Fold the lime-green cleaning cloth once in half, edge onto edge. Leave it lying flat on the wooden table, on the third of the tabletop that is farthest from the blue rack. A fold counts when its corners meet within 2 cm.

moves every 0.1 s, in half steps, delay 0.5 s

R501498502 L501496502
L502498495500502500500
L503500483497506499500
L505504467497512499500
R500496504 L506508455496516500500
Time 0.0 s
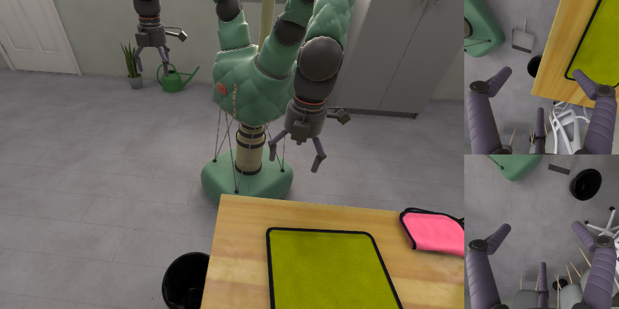C541 R438590462498600500563501422102e456488538 L540602367500600500563500422102e563495439

L510512445495520498500
L512514440495522498500
L513516432495526498500
L514520425493528499500
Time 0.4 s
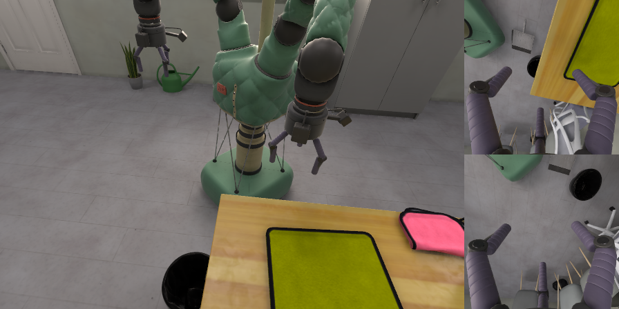C541 R439590462498600500563501422102e456488538 L540602365500600499561499421102e563496439

L514524419492530497500
L512530415492530497500
L510538416490532498500
L510544416490532498500
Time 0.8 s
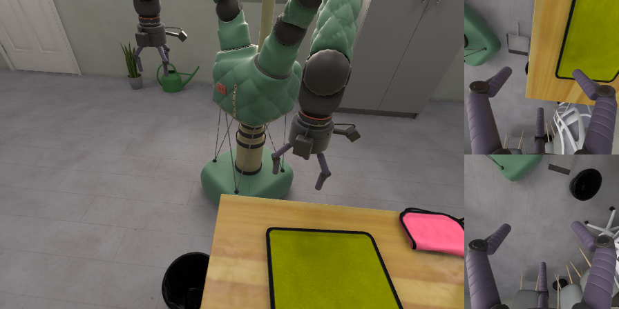C541 R438590463498600500563501422102e456488539 L542605354501600497550497413102e561503431

L511548423490532498500
L513550428490530498500
L511554438492528497500
L508560450492528497500
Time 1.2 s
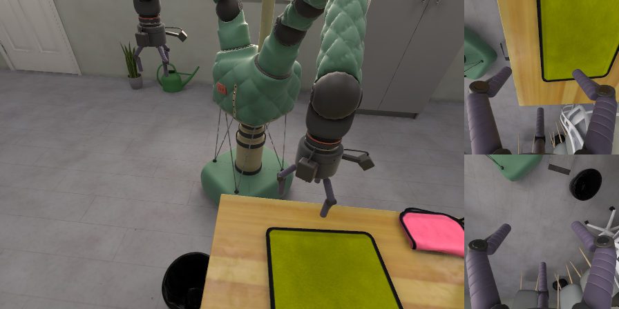C541 R438590463498600500563501422102e456488539 L544611339501600493533493406102e559515423

L503562463493526499500
L502560475493522499500
L500552485493518499500
L501542493495516498500
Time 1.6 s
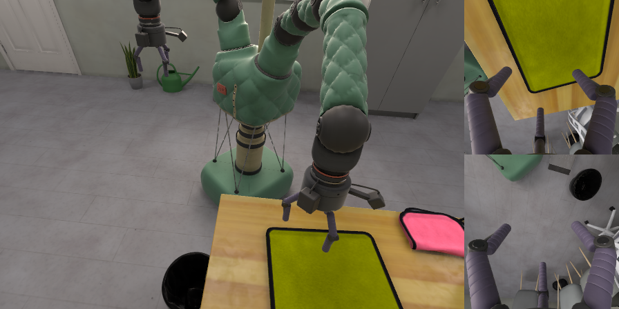C541 R438590463498600500563501422102e456488539 L545619328500599489517489402102e558526417

L501528497496512500500
L501514502
hold
hold
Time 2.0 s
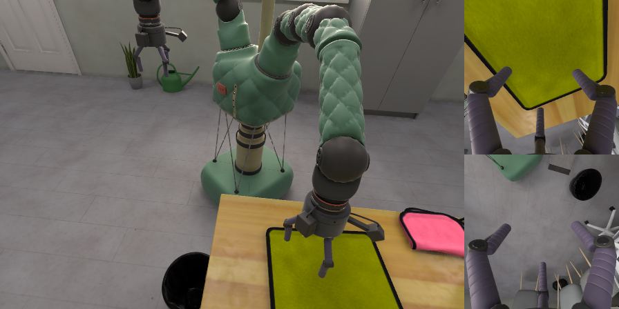C541 R438590463498600500563501422102e456488539 L546630321500599486502486401102e557539413

hold
hold
hold
L500492504
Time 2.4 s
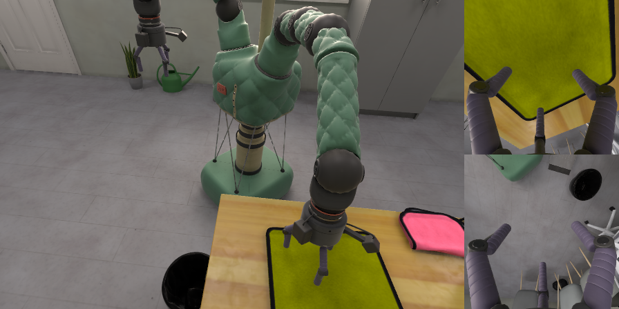C541 R438590463498600500563501422102e456488539 L546635320499599484496484401102e557543412

L501490506
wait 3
L501504502
L501512502
L501518502
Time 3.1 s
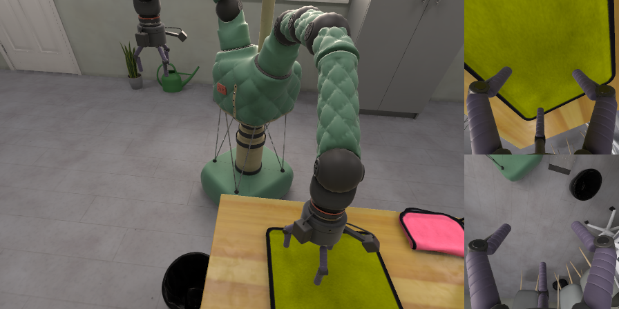C541 R438590463498600500563501422102e456488539 L546635320499599484496484401102e557542412

L499518503
L499514503
L499512503
L501508502
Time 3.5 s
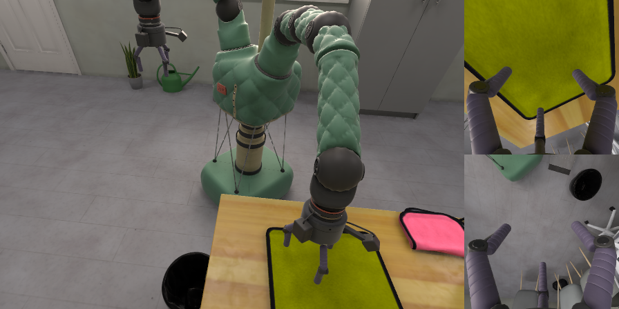C541 R438590463498600500563501422102e456488539 L546635320499599484496484401102e557543412

L501506502
L501502502
hold
hold
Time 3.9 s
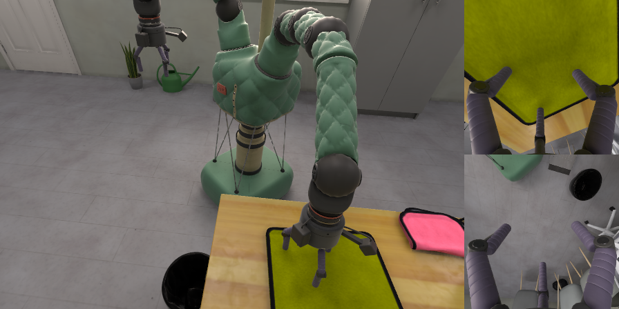C541 R438590463498600500563501422102e456488539 L546638320499599484496484401102e557545411

L499502503
L499504503
hold
hold
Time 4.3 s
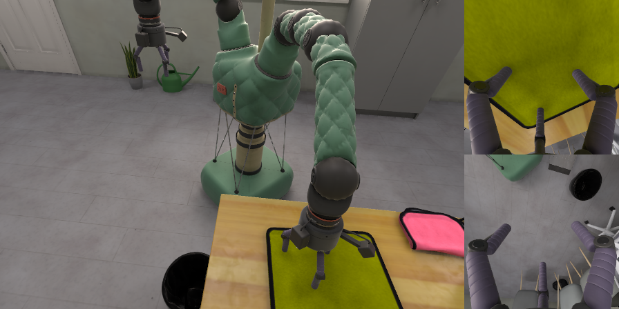C541 R438590463498600500563501422102e456488539 L546640320499599484496484401102e557546411

L496504511
L492504517
L485504525500502500500
L482506532
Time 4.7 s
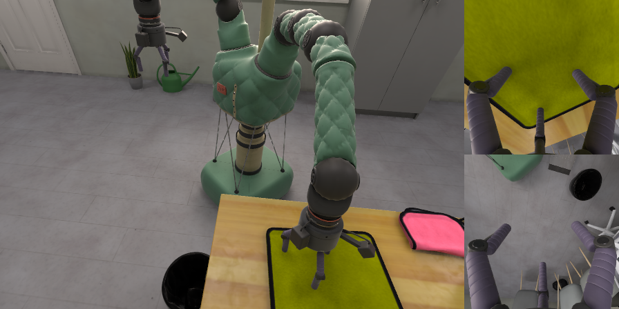C541 R438590463498600500563501422102e456488539 L546640320499599484496484401102e556547411

L478506539500502500500
L477504541500502500500
L474504545
L475504547500504500500
